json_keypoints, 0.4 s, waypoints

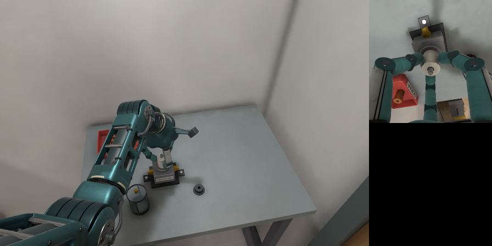R 463 -343 97, 1 0 -100, -46 89 0, 29, tips 0 -22 152, 20 11 152, -20 12 153. Base. Camera 13 -185 716, 63 -33 -71, -47 -88 -1
{"arm": {"points": [461.9, -343.0, 217.2, 473.8, -364.3, 97.2, 451.4, -320.9, 97.3], "thumb": [0.0, -21.9, 152.2], "index": [19.7, 11.4, 152.2], "middle": [-20.4, 11.8, 152.7]}, "base": [0.0, 0.0, 0.000]}

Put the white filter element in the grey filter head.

{"arm": {"points": [461.5, -343.3, 224.7, 477.1, -372.3, 104.7, 447.3, -313.3, 104.8], "thumb": [0.0, -30.9, 152.2], "index": [26.7, 15.4, 152.2], "middle": [-28.1, 15.7, 152.5]}, "base": [-0.1, 0.0, 0.000]}
